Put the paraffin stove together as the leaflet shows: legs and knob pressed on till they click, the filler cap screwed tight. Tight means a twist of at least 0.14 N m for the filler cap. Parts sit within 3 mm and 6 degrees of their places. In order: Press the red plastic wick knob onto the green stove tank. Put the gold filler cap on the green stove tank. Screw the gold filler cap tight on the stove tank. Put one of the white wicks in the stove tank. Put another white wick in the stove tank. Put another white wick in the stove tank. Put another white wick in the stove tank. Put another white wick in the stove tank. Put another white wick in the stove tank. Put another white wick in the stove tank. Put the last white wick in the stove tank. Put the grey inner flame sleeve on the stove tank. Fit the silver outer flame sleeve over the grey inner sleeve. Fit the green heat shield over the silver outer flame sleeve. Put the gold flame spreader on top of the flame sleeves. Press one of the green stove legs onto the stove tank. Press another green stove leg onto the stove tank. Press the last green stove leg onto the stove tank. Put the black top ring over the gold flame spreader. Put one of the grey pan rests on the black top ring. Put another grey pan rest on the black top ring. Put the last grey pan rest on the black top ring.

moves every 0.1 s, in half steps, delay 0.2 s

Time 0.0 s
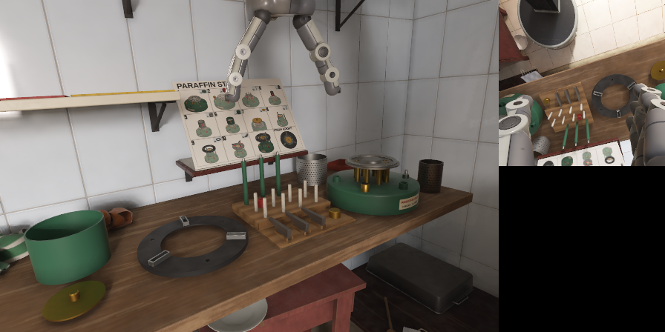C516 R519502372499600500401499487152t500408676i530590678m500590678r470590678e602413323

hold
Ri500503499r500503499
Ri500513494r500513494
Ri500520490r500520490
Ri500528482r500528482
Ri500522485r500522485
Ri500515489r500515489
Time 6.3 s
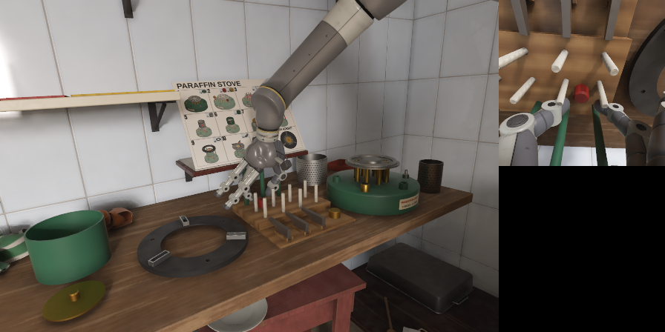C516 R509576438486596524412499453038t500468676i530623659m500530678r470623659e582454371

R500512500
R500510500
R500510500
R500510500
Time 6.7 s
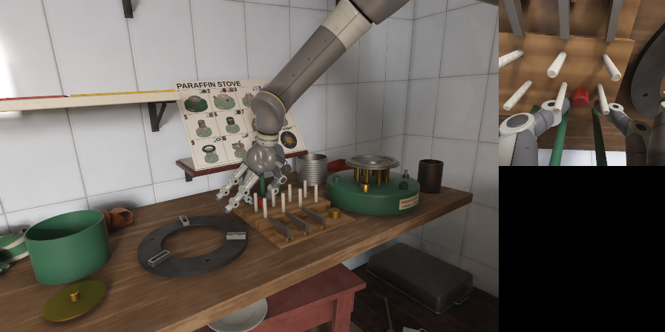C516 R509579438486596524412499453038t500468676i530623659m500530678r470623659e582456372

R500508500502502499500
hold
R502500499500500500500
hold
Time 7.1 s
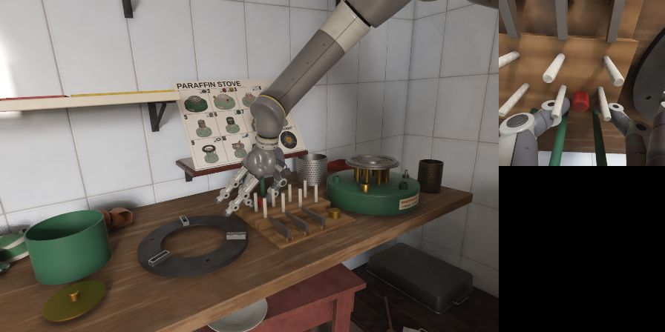C516 R508580438487596525412500453038t500468676i530623659m500529678r470623659e581456372

hold
hold
R502500499
Rt500504500i500502498m500496500r500502498
R503500501t500511500m500489500
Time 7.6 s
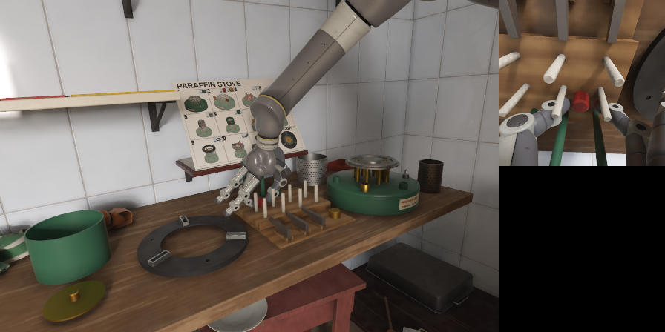C516 R509580438486596525412500453038t500468676i530623659m500529678r470623659e581456372

Rt500506499i500500499m500490498r500500499
Rt500510497i500496503m500484495r500496503
Rt500510497i500493506m500485495r500493506
Ri500493505r500493505
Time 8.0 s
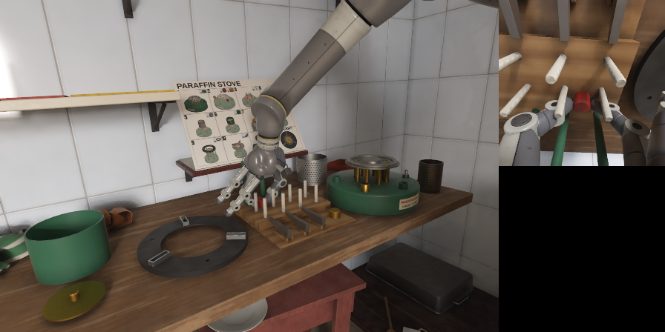C516 R509580438487596525412500453024t500474676i530620661m500522678r470620661e581456372

Rt500510497i500495504r500495504
Rt500510497i500496503m500485495r500495503
Rt500510497i500494504m500484494r500494504
Rt500511497i500497502
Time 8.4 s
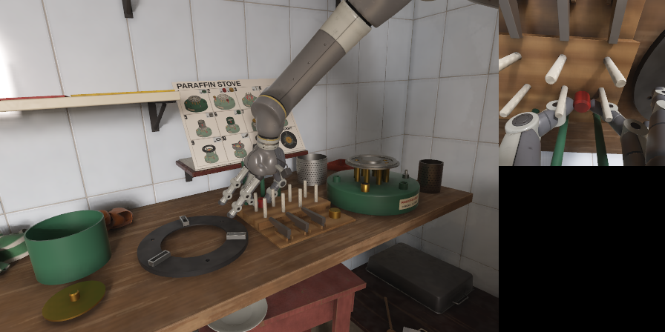C516 R509580438486596525412500453021t500476675i530612668m500521677r470612668e581456372

Rm500483494r500495503
Ri500498501
R502496499t500511496
R502492499m500482493r500497501
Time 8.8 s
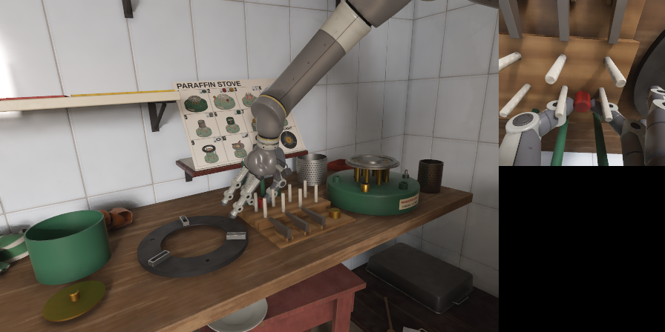C516 R509580438486596525412500453021t500476675i530608670m500521677r470606671e581456372

R500488500i500497502r500497501
R500484500i500497502r500497502
R500480500t500512496r500495502
R500478500i500499500m500481493
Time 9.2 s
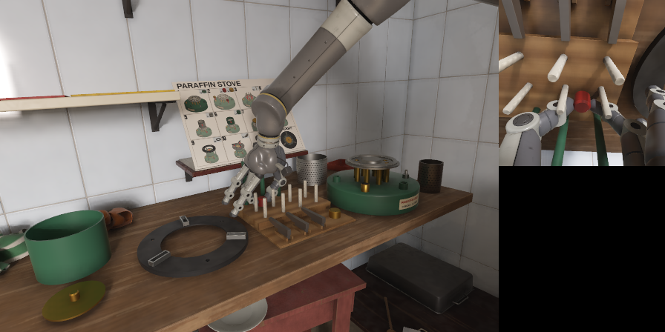C516 R509579438486596525412500453021t500476675i530605672m500521677r470601673e582455371

R500472500i500501499r500498501
R499466498i500500499m500480492r500497501
R497458499t500513495i500498501
R499454498i500496502m500479492
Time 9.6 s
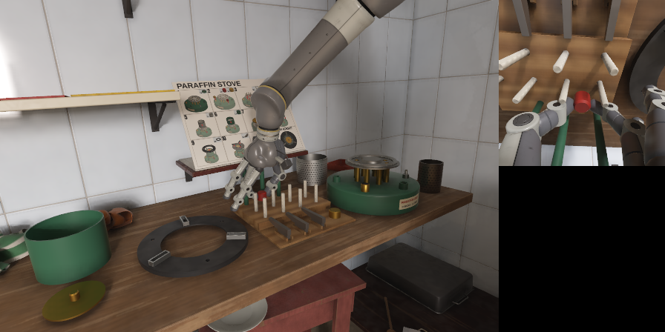C516 R509574438486596525412500453021t500477675i530602673m500521677r470597675e583453370

R504452492i500495502
R509452484t500514495m500478491
R517450470i500497501
R523448459i500497501m500477491
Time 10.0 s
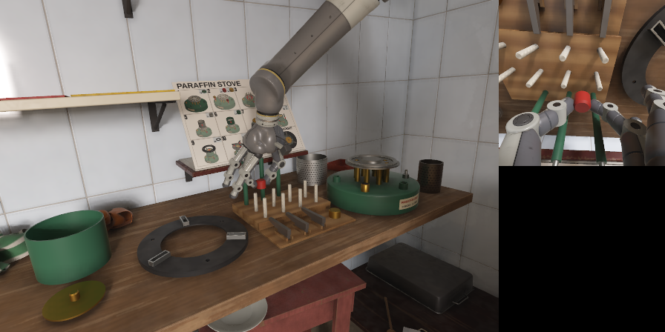C516 R509563437486596525412499453021t500477675i530598675m500521677r470594676e586445366

R533450458500498500500t500516494m500475490
R542456463500496500500t500517494m500474489
R556468477497492499500
R566476493497488499500
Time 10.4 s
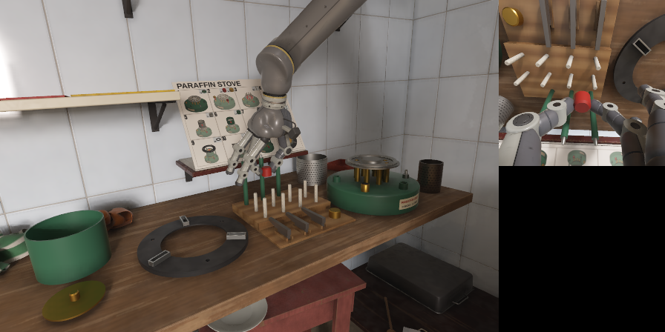C516 R514553429486596525412499452020t500477675i530595676m500520677r470594676e591437360

R582484508498484501500t500516494
R594490517498480501500
R599492519499478498500
R597492520499478498500e577492499
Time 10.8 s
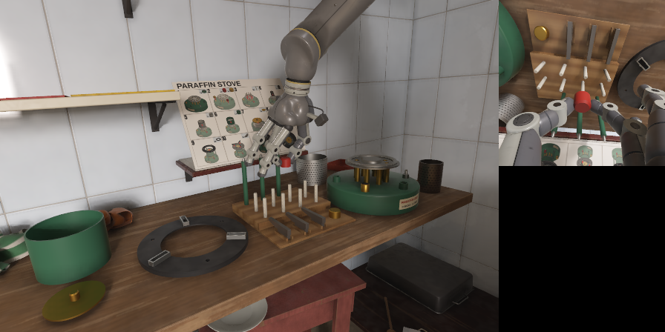C516 R528547427484596524417499445020t500477675i530595676m500520677r470594676e603429355

R594490518498480501500
R599490519498480501500
R599490521500480500500m500475490
R599490519500480500500
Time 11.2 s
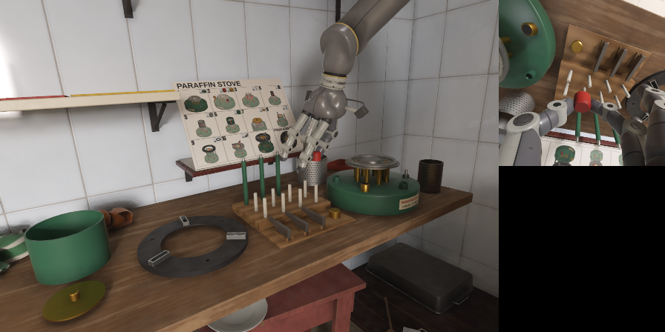C516 R553545432480596520428499430020t500477675i530595676m500520677r470594676e623426354

R596490518497480499500
R592492517497480499500
R589498522500480500500
R589502527500480500500
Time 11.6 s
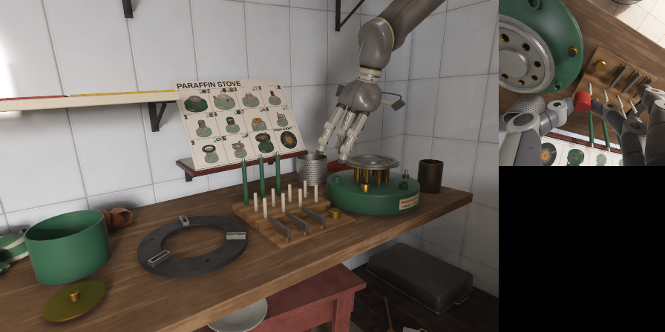C516 R574543436477596516440499420020t500477675i530595676m500520677r470594676e638427352

R588504531500480500500
R586504536500480500500
R582506538500482500500
R580508537500482500500
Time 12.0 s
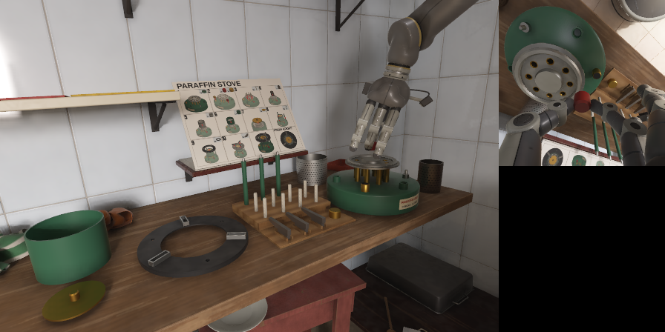C516 R594543442475596513454500411020t500477675i530595676m500520677r470594676e650432354

R580508537499480498500
R579508535499480498500
R573512530500484500500
R563518526500486500500e555554516
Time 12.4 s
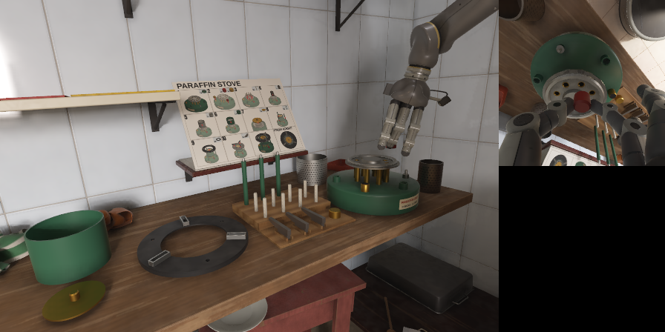C516 R611544450473596508468499405020t500477675i530595676m500520677r470594676e659440358

R548522521500488500500e565566514
R533526515500492500500e555564511
R516528509
R503528503e515524507
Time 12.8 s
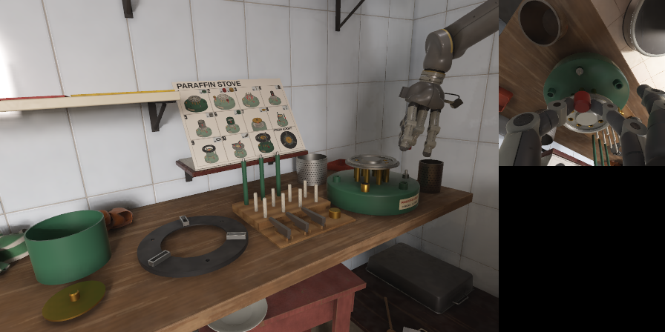C516 R624548455472596505478499402020t500477675i530595676m500520677r470594676e671453361

R500522500502500499500
R499516498
R499508498
hold
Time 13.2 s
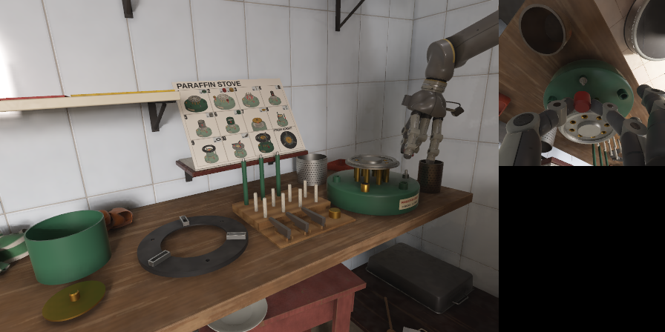C516 R625554456472596505479499402020t500477675i530595676m500520677r470594676e673457362

hold
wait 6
R500502500
R500506500
R498512501
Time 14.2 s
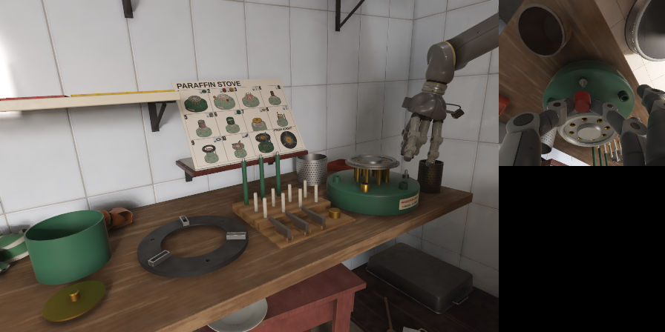C516 R625555456472596506479500402020t500477675i530595676m500520677r470594676e673457362

R498518501
R497522499
R497522499
R499520498
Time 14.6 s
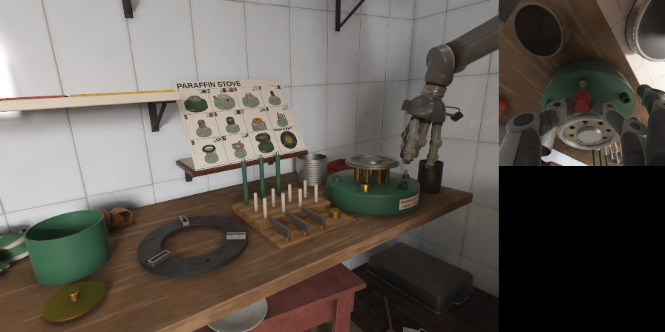C516 R625557456472596505479499402020t500477675i530595676m500520677r470594676e673458363

R499518498
R498514501
R498508501
hold
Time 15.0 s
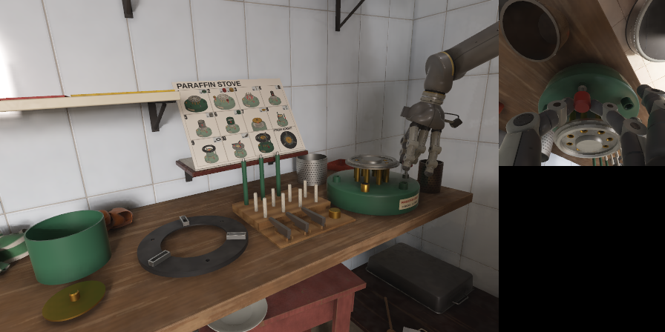C516 R625562455472596505479499402020t500477675i530595676m500520677r470594676e674460364

hold
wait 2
R502500499
R502502499
hold
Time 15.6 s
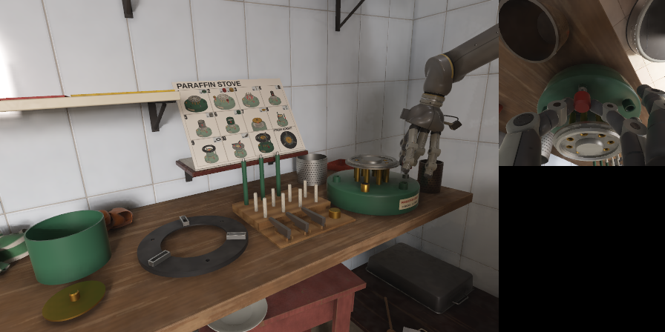C516 R625563456472596506479500402020t500477675i530595676m500520677r470594676e674460364

R500504500
R500504500
R500504500
R500504500
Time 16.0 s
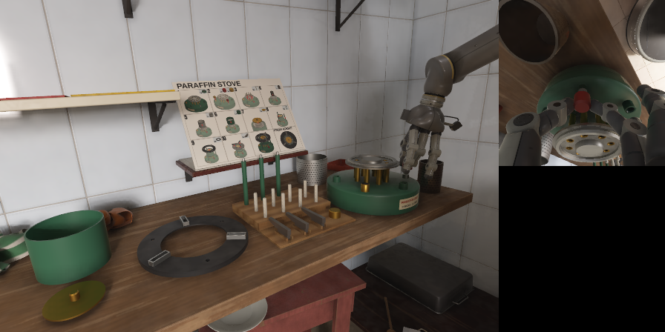C516 R625564455472596505479499402020t500477675i530595676m500520677r470594676e674461365

R500506500
R500506500
R500506500
R500506500
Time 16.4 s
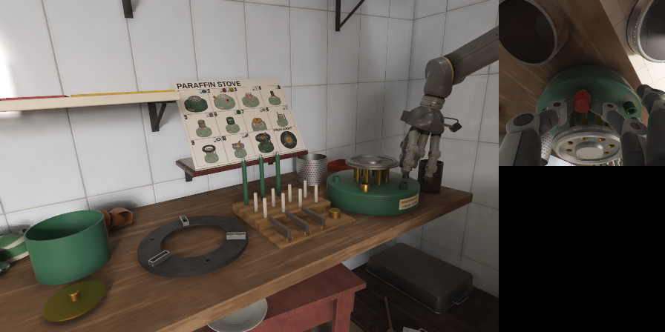C516 R625565456472596505479499402020t500477675i530595676m500520677r470594676e674461365

R502508499
R502508499
R502506499
R502506499
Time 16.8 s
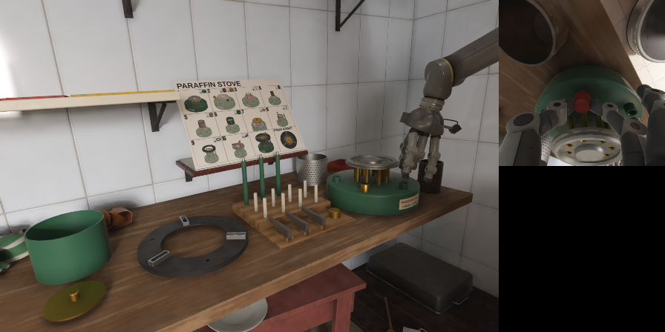C516 R624566455472596505479499402020t500477675i530595676m500520677r470594676e674462365

R504506499t500515494m500476490
R504506499
R504504499
hold
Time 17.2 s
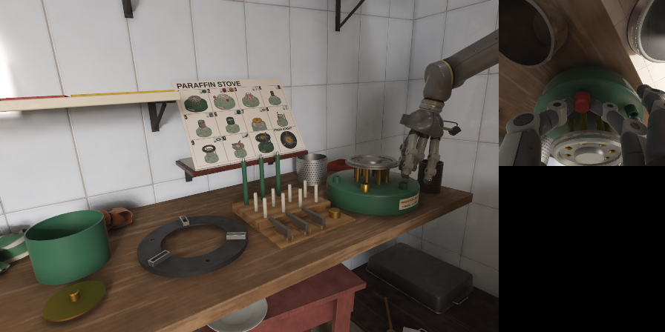C516 R624567455472596506479500402020t500477675i530595676m500521677r470594676e674462365

hold
R504502499
R502504499
hold
R502504499
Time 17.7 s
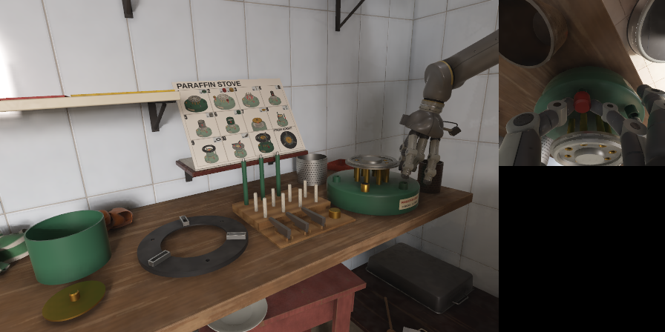C516 R624567455472596506479500402020t500477675i530595676m500521677r470594676e674463366

hold
R503504501
hold
R502504499
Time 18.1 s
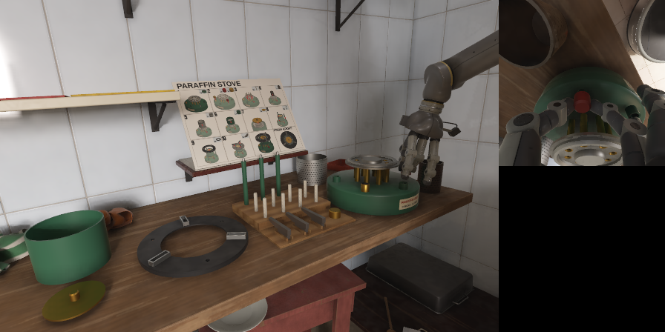C516 R624568456472596506479500402020t500477675i530595676m500521677r470594676e674463366

R504504499
R504504500
R504506500t500516494m500475489
hold
R504508500
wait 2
Rt500517494m500474489
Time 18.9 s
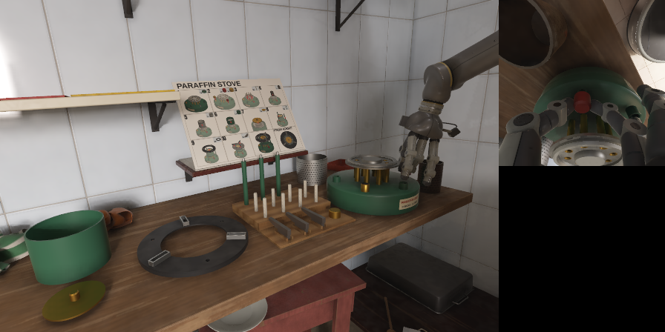C516 R624568456472596505479499402019t500477675i530595676m500520677r470594676e674463366

hold
hold
hold
R504504499
R504502500
R504502500
hold
R504500500
hold
hold
hold
hold
hold
R503500501t500516494m500475490
R503498501
R503496501
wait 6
Rt500508498m500487496
Rt500499500m500499500
Rt500498500m500501500
Rt500497500m500502500
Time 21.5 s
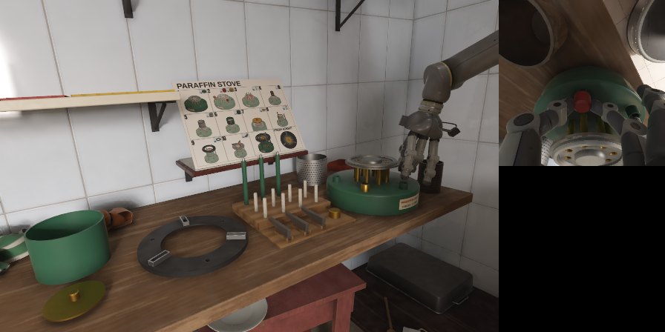C516 R624568456472596505479499402021t500477675i530595676m500521678r470594676e674463366

Rt500497499m500503499
Rt500492500i500509496m500508500r500509496
Rt500491500i500519490m500510499r500517491
Ri500520489m500508500r500517491
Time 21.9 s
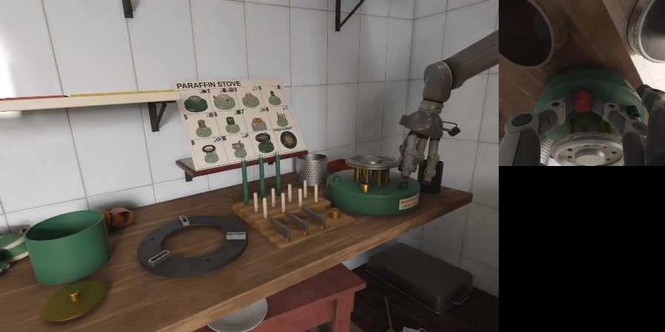C516 R624568456472596506479500402028t500474675i530595676m500525678r470594676e674463366

Ri500516489m500504500r500516489
Ri500511491r500514489
Ri500505496r500512491
Ri500508493
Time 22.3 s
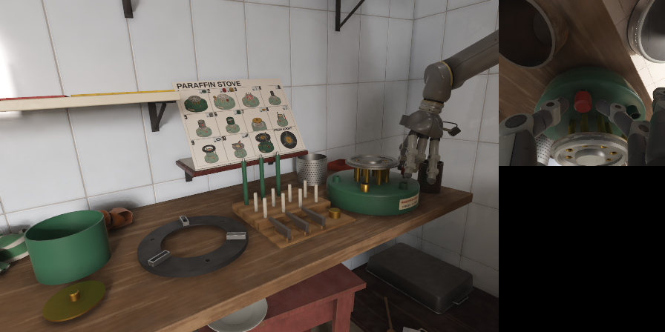C516 R624568456472596506479500402044t500466675i530616664m500533678r470612667e674463366

Ri500508493r500504497
Ri500505496r500501499
Ri500505496
R500496500i500504496
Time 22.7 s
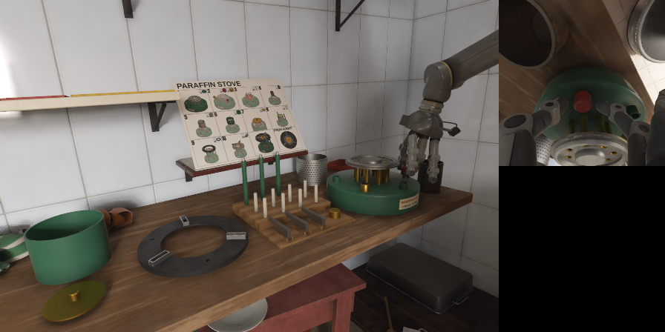C516 R624568456472596506479500402045t500466675i530620661m500533678r470624657e674463366

R499492498i500502498
R499486498i500502498
R499478498i500504496
R497468499
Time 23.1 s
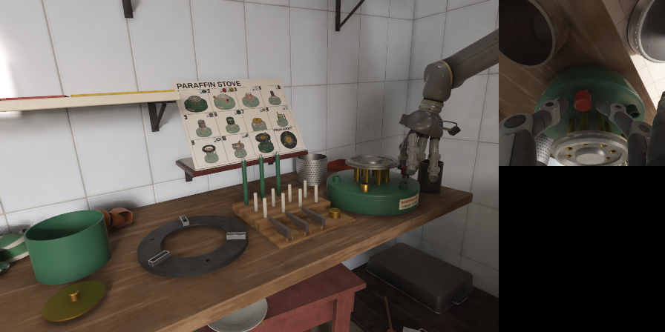C516 R624566456472596506479500402045t500466675i530622659m500533678r470624657e674462365

R497460497
R498452494
R497444492
R489444487499498498500
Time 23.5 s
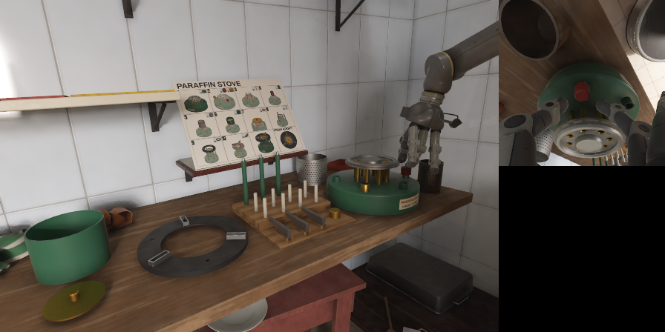C516 R624559455472596506479500402045t500465675i530622659m500533678r470624657e673457363

R474454476498498494500
R456466463497496492500
R443478451497496491500e477464483
R439488444498494490500
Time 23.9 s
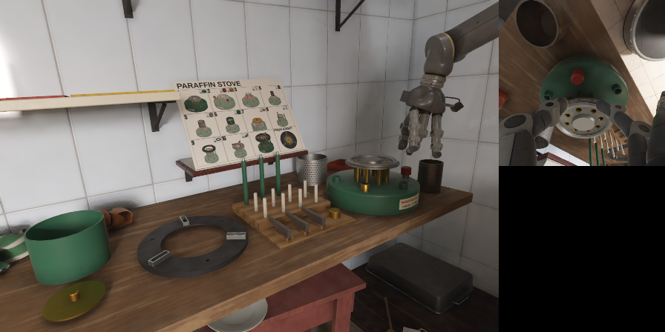C516 R621549452474596505480500402045t500465675i530622659m500533678r470624657e671451360

R434492443498494488500
R430494445498494488500
R424496445496494489500
R420502451496494489500
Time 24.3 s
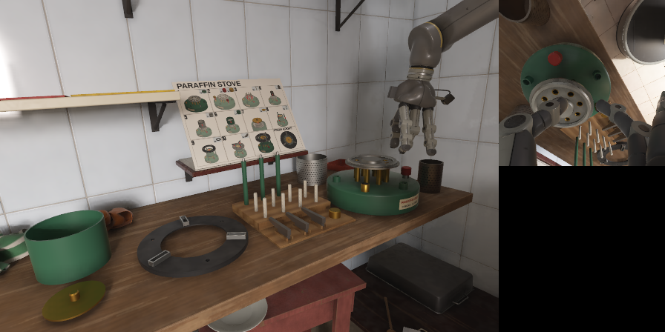C516 R606545439483598503484500401045t500465675i530622659m500533678r470624657e662440356

R415508461498494488500
R413516473498494490500
R416522480497496492500
R417524484498498494500
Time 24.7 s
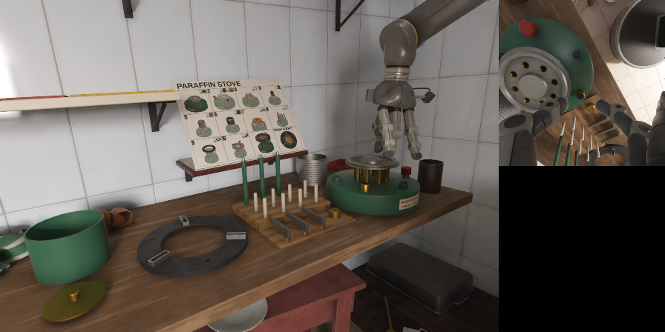C516 R588546429492600501488500401045t500465675i530622659m500533678r470624657e649436359

R416526486500496494500e448518538
R418530486500496494500
R426534489500496496500
R442538492501498497500
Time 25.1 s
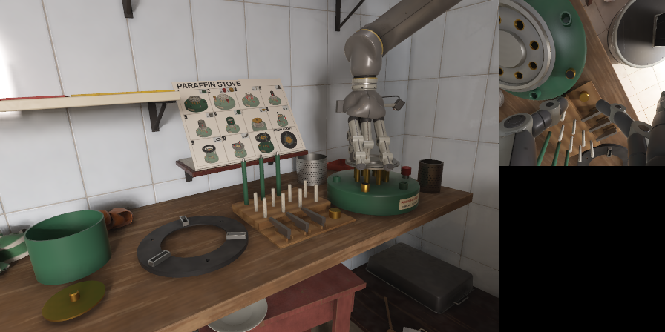C516 R570552425497600499491499400045t500465675i530622659m500533678r470624657e637440368

R464544494501498497500
R483550500
R496552501
R501548502
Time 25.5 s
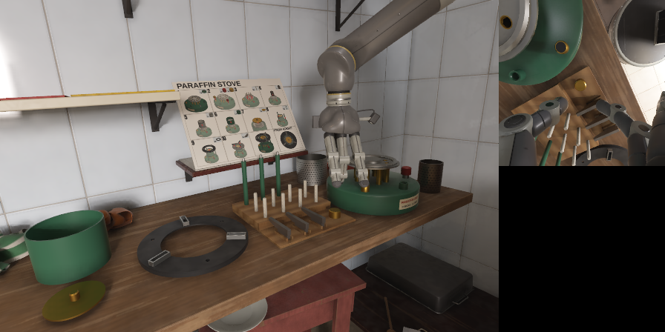C516 R559560424500600499492499400045t500465675i530622659m500533678r470624657e630444372

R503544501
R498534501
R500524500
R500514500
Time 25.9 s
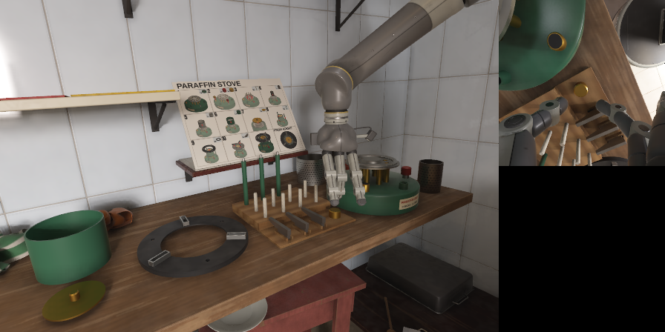C516 R559572424500600499493499400045t500465675i530622659m500533678r470624657e628450377

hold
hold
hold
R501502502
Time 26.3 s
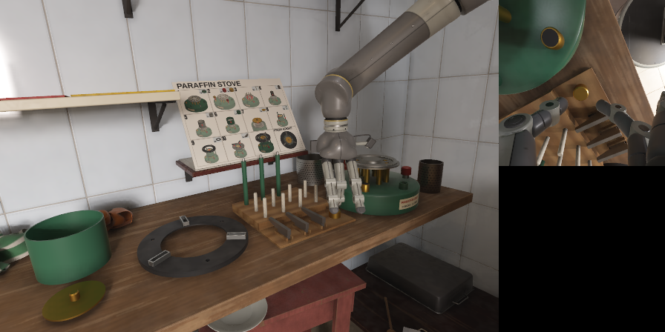C516 R559574424500600499493499400045t500465675i530622659m500533678r470624657e627451378

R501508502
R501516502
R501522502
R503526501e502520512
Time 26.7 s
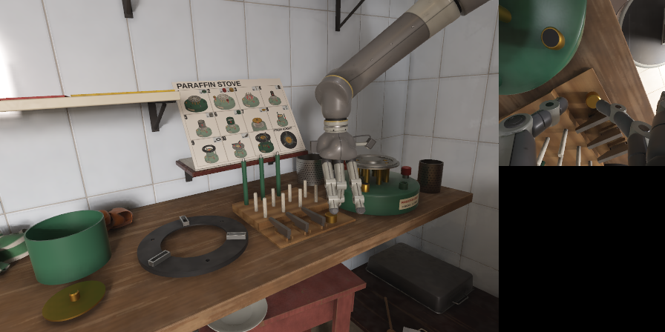C516 R559576424499600500493499400045t500465675i530622659m500533678r470624657e627452379

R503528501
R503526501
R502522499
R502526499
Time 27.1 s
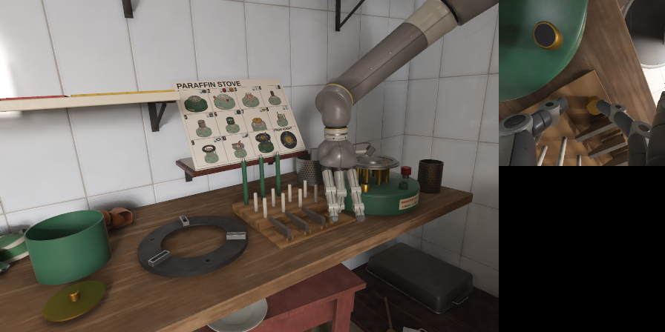C516 R559581425499600499493499400044t500465675i530622659m500533677r470624657e627456381

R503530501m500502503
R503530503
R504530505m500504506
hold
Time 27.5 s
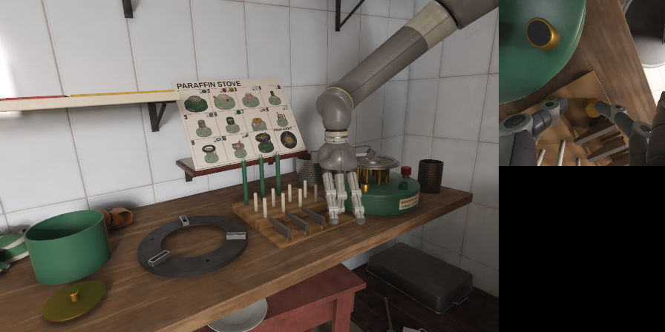C516 R559582424499600498493498400042t500465675i530622659m500531674r470624657e628457381

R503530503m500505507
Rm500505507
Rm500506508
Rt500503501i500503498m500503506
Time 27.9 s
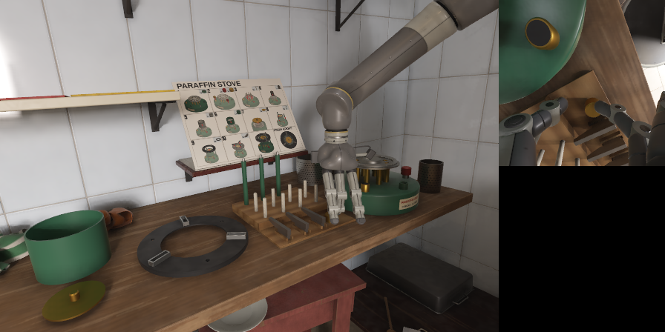C516 R559582424498600497493497400041t500465675i530622659m500530675r470624657e628457382

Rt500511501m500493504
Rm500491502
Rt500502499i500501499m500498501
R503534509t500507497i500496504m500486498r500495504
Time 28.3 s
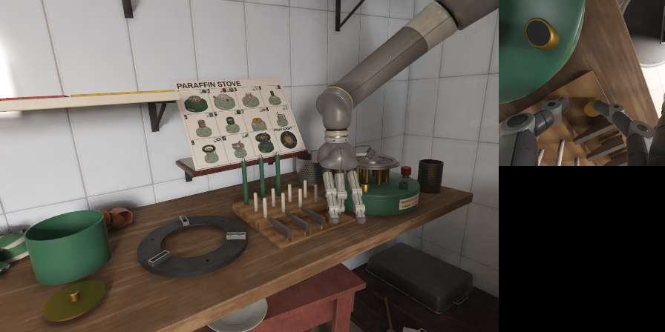C516 R559582423498600497493496400032t500472676i530624657m500527676r470624657e628457382

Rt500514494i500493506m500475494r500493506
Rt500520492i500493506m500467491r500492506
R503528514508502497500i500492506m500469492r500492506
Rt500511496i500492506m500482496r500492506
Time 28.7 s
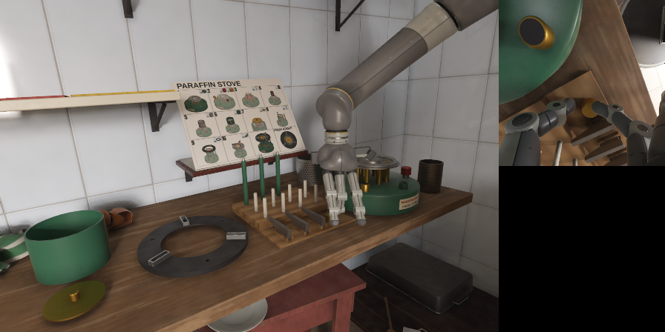C516 R559583423499600497493497400005t500484672i530619662m500512670r470618662e628458382

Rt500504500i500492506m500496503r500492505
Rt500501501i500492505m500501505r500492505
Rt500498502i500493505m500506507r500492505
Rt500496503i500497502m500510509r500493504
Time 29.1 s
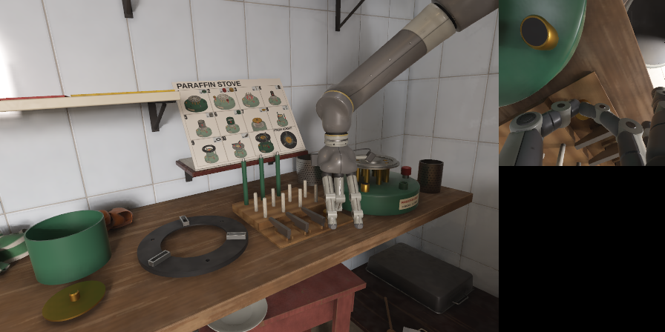C516 R559584424499600500492500400000t500486672i530610669m500504668r470609669e627457382

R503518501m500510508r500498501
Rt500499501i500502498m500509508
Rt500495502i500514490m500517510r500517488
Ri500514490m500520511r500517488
